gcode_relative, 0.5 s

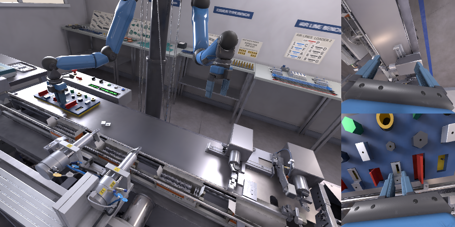R 331 -615 939, 0 0 -100, 58 81 0, 21. L 661 161 1185, 21 -2 -98, -38 92 -10, 94. Base. Camera 1265 -221 1523, -78 23 -58, 20 97 12

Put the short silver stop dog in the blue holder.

T1 G91 G1 X0.1 Y0.9 Z5.0 A0.0 B0.0 C0.0 S35.8
